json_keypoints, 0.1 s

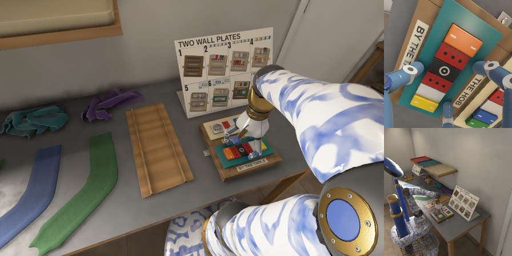R 280 -131 57, 1 0 -100, 100 3 1, 81, tips 0 -48 147, 42 24 147, -42 25 147. Base. Head -16 50. Camera 14 130 535, 62 -18 -77, -28 -96 0
{"arm": {"points": [279.4, -131.2, 176.9, 229.7, -132.5, 56.6, 330.9, -129.9, 57.3], "thumb": [0.0, -48.0, 147.0], "index": [42.2, 24.4, 146.7], "middle": [-42.5, 24.5, 146.7]}, "base": [0.0, 0.0, 0.000], "head": [-0.282, 0.874]}

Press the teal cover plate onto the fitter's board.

{"arm": {"points": [279.3, -130.0, 196.8, 228.5, -131.2, 76.6, 330.7, -128.6, 76.9], "thumb": [0.0, -48.6, 147.2], "index": [43.2, 24.4, 146.7], "middle": [-43.5, 24.5, 146.7]}, "base": [0.1, 0.2, 0.000], "head": [-0.284, 0.873]}
